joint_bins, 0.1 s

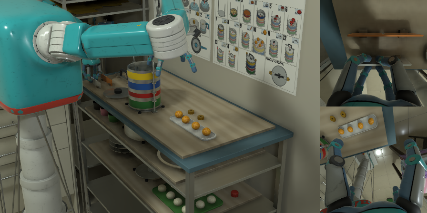R joints 68 83 -50 123 -78 97 33, 366 -332 289, 0 0 -100, -92 -40 0, 126, tips 0 -83 117, 83 0 117, 0 83 117, -83 0 117. L joints 70 68 -97 96 -93 57 -8, 444 375 38, 0 0 -100, 64 -77 0, 17, tips 0 15 123, 16 0 123, 0 -16 123, -16 0 124. Torso joints 510. Base. Camera -493 -1446 750, 54 74 -39, 80 -60 -2

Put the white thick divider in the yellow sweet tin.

128 128 128 128 128 128 128 255 128 128 128 128 128 128 128 128 128 128 128 128 128 128 128 128 128 128 128 18 128 127 128 127 128 128 128 129 128 129 128 128 128 128 128 128
